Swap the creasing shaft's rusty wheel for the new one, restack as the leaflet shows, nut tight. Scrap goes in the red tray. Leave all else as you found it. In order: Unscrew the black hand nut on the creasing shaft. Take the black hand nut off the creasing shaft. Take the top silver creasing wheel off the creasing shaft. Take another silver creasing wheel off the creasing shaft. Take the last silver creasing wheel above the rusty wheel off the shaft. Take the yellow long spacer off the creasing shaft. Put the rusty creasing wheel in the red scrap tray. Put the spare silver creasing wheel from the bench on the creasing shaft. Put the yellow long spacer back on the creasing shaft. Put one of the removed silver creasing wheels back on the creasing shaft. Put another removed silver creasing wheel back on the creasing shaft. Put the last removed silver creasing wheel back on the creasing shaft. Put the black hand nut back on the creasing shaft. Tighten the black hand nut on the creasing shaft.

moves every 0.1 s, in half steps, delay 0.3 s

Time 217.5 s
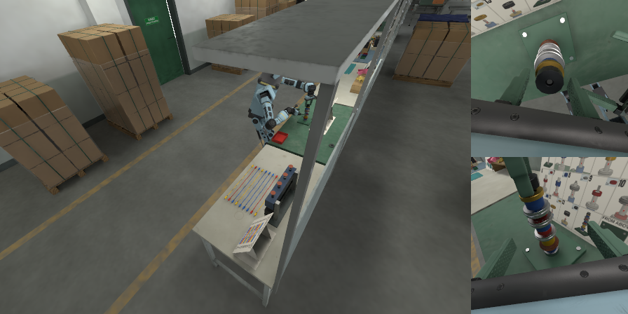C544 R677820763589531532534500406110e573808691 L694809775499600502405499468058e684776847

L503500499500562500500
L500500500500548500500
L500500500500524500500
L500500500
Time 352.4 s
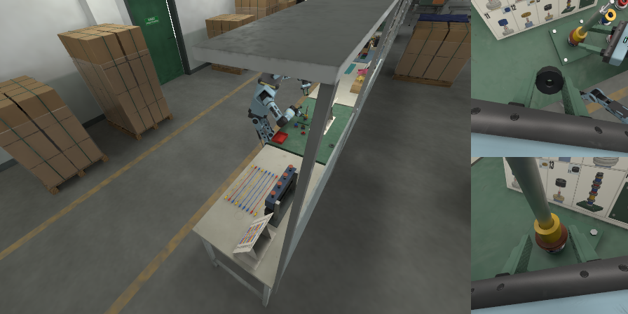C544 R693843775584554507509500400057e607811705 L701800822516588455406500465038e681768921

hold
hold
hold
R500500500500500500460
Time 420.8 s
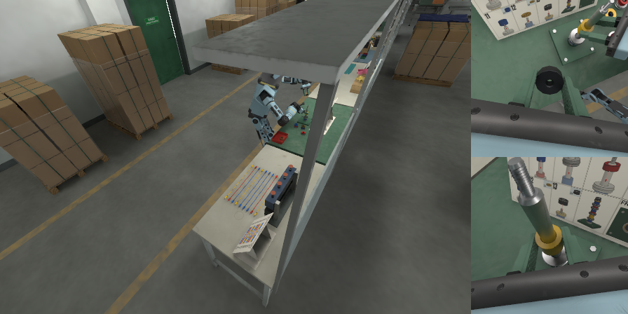C544 R697835775584555507508500400036e609810707 L701800822516588455406500465038e681790913

R501522498
R501518498
hold
hold
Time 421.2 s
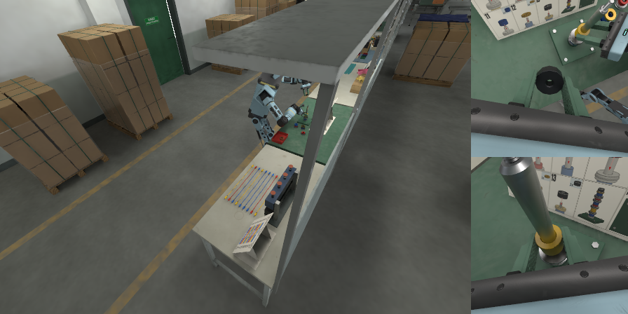C544 R697839775584554507508500400036e608812707 L701800822516588455406500465038e681790913

hold
R501500498
R503504499
R503506499
R503506499
R502506501
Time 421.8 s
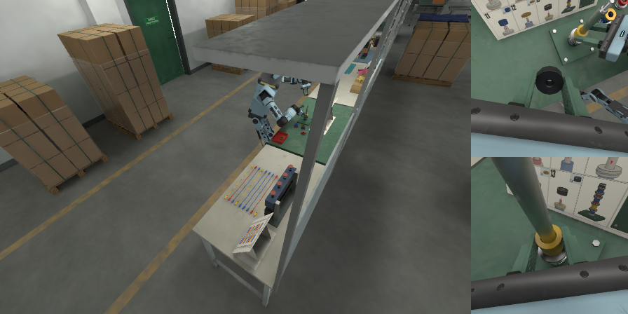C544 R697841775584555507509500400036e607813707 L701800822516588455406500465038e681790913

R503506499
R503508499
R501508498
R502508501
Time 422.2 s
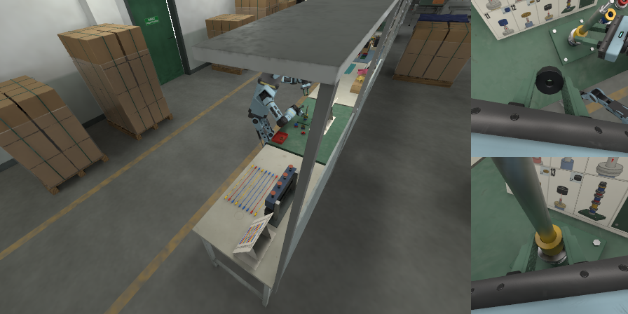C544 R697842775584555507508500400036e607813708 L701800822516588455406500465038e681790913

R502508501
R500500500
hold
hold
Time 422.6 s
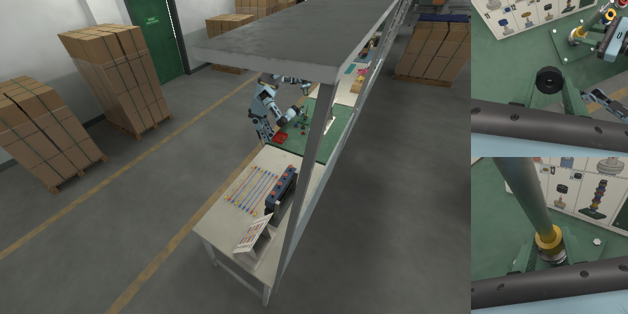C544 R697843775584554507508500400036e607814708 L701800822517588455406500465038e681790913

hold
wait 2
R502500501500500500517
hold
hold
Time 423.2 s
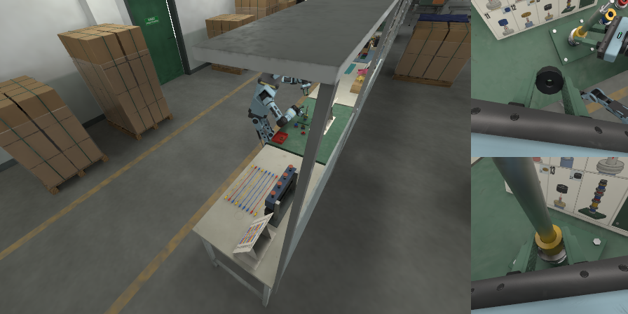C544 R697843775584554507508500400036e607814708 L701800822516588455406500465038e681790913

hold
hold
hold
hold
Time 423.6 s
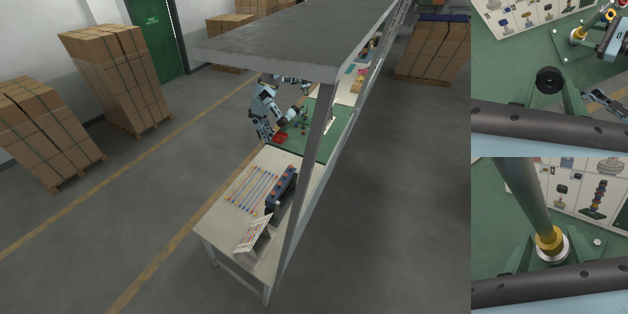C544 R697843775584554507508500400053e607814708 L701800822516588455406500465038e681790913

hold
R494500498
R488498498500500500503
R482498498
R475496498500500500504
R467494497
R461494497500500500503
R458490494
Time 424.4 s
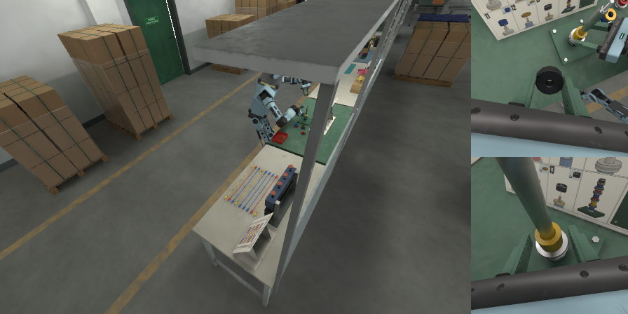C544 R694843775584555507508500400060e605814706 L701800822516588455406500465038e681790913

R455484490500502500503
R452482481500504500500
R449484469500508500503
R444490455500512500500
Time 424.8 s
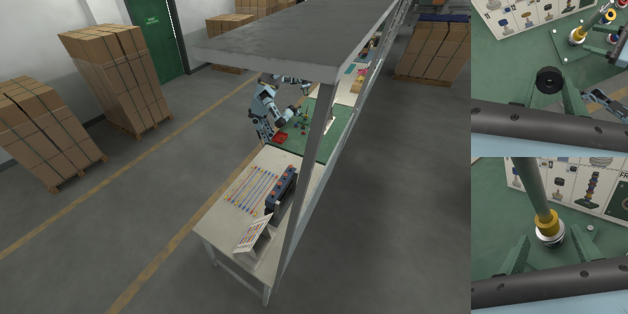C544 R685841774584554507508500400066e599814703 L701800822516588455406500465038e681790913

R442498443500514500503
R445506438500516500500
R450514438500516500503
R459524441500514500500
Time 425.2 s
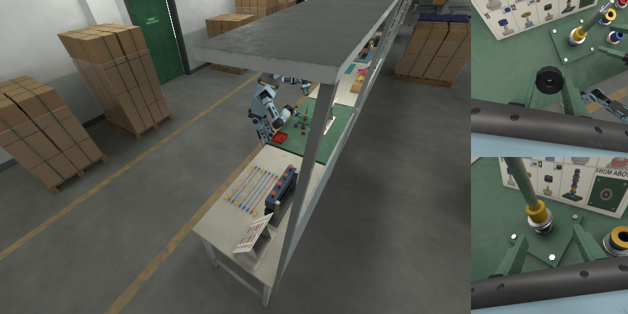C544 R674838766584554501502500400072e589811697 L701800822516588455406500465038e681790913

R468530446500510500500
R475536457500506500500
R481538470
R493538485
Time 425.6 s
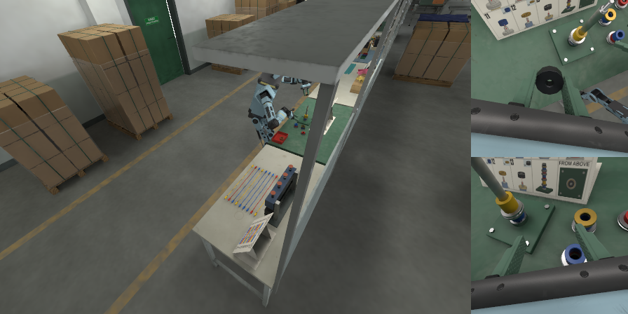C544 R664842753584554492491500400075e576808691 L701800822516588455406500465038e681790913

R499538496498502499503
R504538501
R504540501499500502494
R504536501
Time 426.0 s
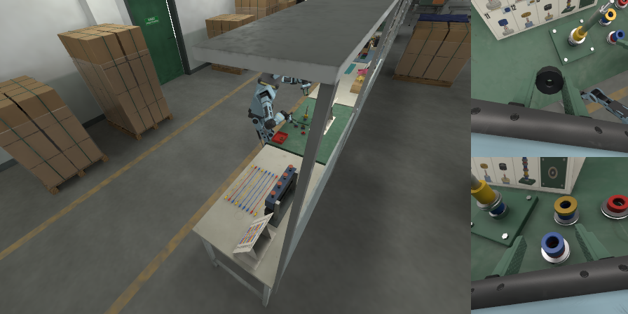C544 R661850747583554491489500401076e571808691 L701800822516588455406500465038e681790913

R502530501500500500494
R501522498
R501514498
hold
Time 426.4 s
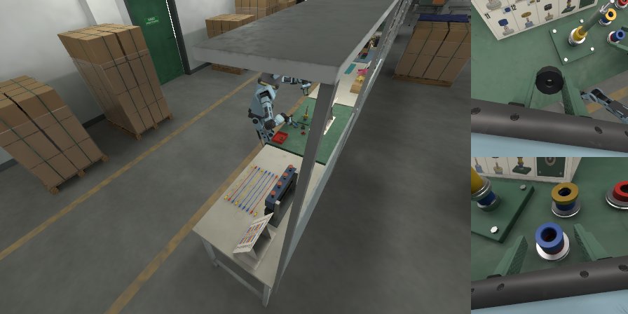C544 R662857748583555490489500401071e571811693 L701800822516588455406500465038e681790913

R500502500
hold
hold
R500502500500500500495
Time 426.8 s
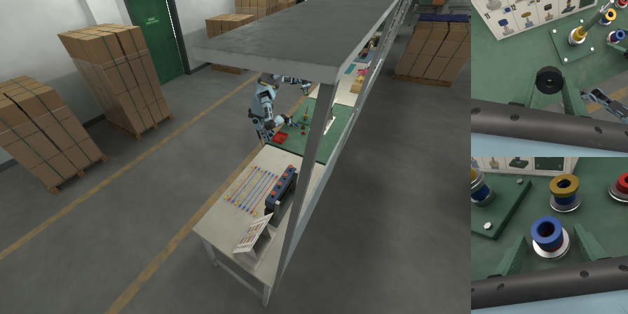C544 R662860747583554490488500401071e571811693 L701800822516588455406500465038e681790913

hold
R500502500
hold
hold
hold
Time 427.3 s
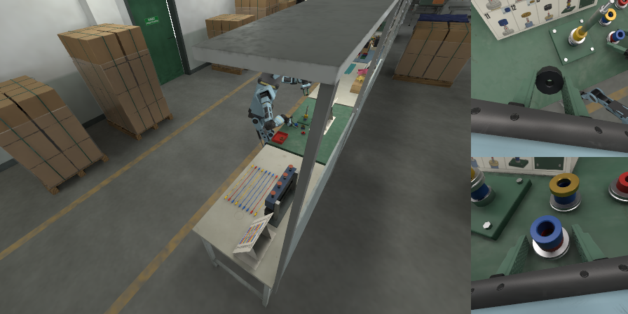C544 R662861747583554490488500401066e571811693 L701800822516588455406500465038e681790913

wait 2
R500500500500500500460
R500500500500500500460
R500500500500500500460
R500500500500500500460
R500500500500500500490
R500500500500500500490
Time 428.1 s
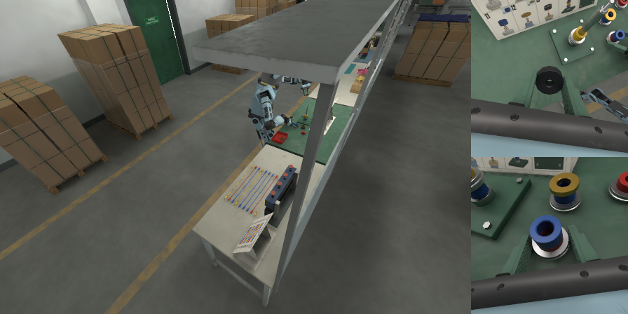C544 R662861747583555490488499401056e571811693 L701800822516588455406500465038e681790913

R500500500500500500490
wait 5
R500496500
R500492500
R503486499
R503478499
R503472499
R502466501
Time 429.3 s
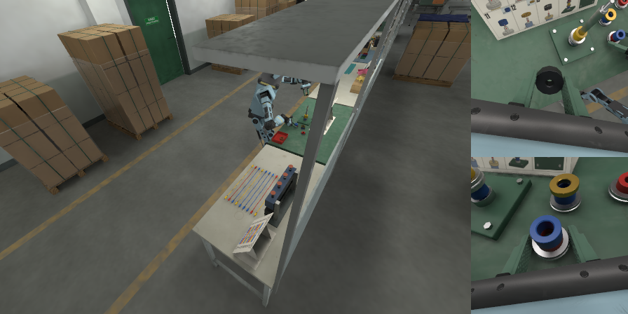C544 R662859747583555490488499401056e571811693 L701800822516588455406500465038e681790913

R504462499501498498500
R509456499
R518452498500498500500
R526448499500496500500
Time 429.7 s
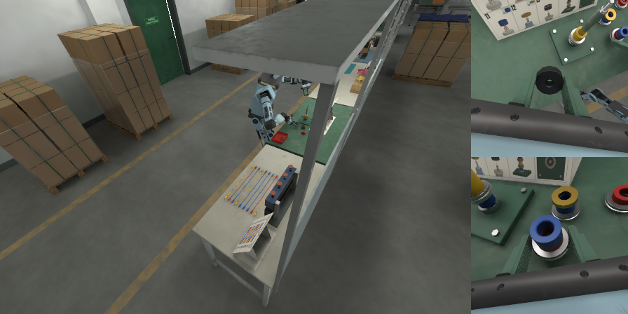C544 R663853747583555491489500401056e572808691 L701800822516588455406500465038e681790913

R532448499500496500500
R539446499500496500500e533476490
R540448499500496500500e537476492
R542448502501494498500
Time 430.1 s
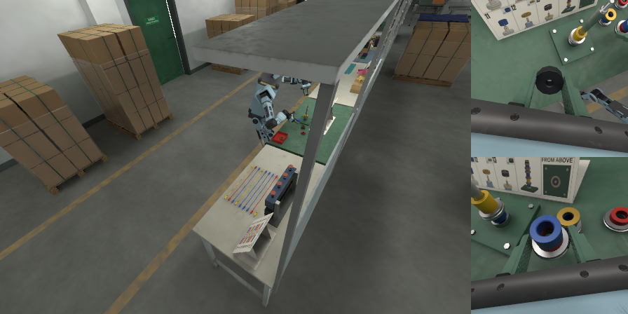C544 R668842747583555493491500400056e576805689 L701800822516588455406500465038e681790913

R542450506501494498500
R542446508500494500500
R536446513500494500500
R532444518501492498500
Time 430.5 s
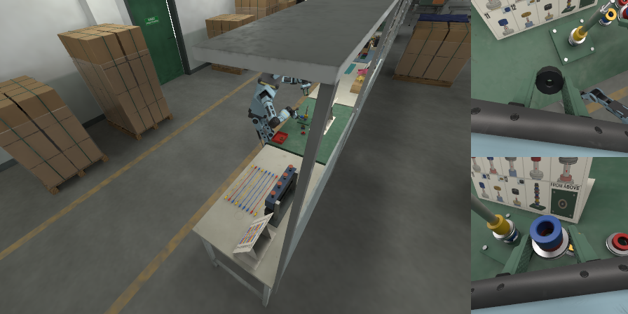C544 R677831747584554496495500400056e584800688 L701800822516588455406500465038e681790913

R525444519498494499500
R519444524498494499500
R518442528500494500500
R517444529501494498500
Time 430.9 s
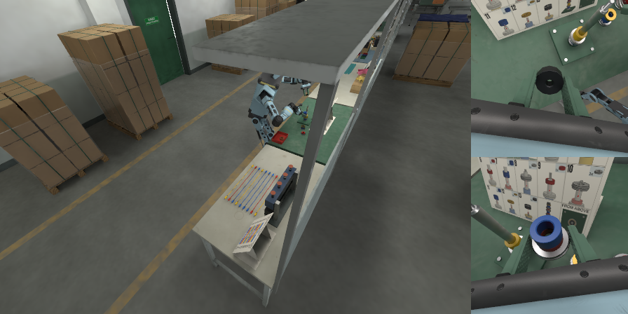C544 R684820751584555500500500400056e592796689 L701800822516588455406500465038e681790913

R518446532501494498500
R522448535500494500500
R525454538500496500500
R525464543500496500500
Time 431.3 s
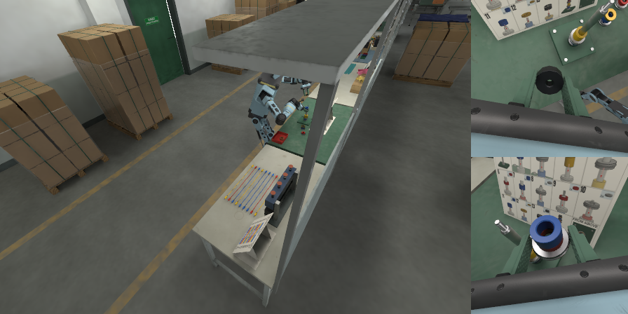C544 R688808757584554504505500400056e601793691 L701800822516588455406500465038e681790913

R525476543
R523484542500498500500
R520494539
R513500534501498498500
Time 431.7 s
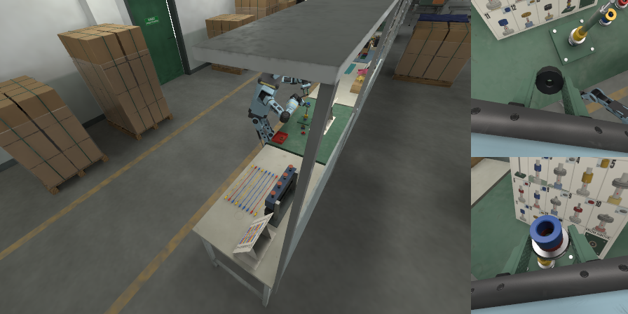C544 R693800766584555506507500400056e612790697 L701800822516588455406500465038e681790913

R509506529
R505508523
R502510513
R500510506
